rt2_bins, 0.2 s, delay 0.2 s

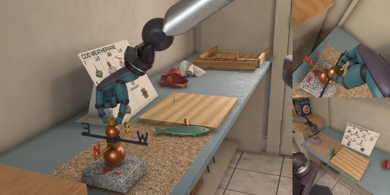R 654 167 966, 3 8 -100, 94 -34 1, 11, tips 15 30 125, 17 65 125, 7 45 69, -10 41 62, -21 40 56. Base. Camera 557 988 1257, 1 -96 -28, -100 0 -3

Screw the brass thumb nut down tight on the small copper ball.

0 128 128 128 128 128 128 207 128 126 128 127 130 128 128 128 128 128 128 128 128 128 128 128 128 128
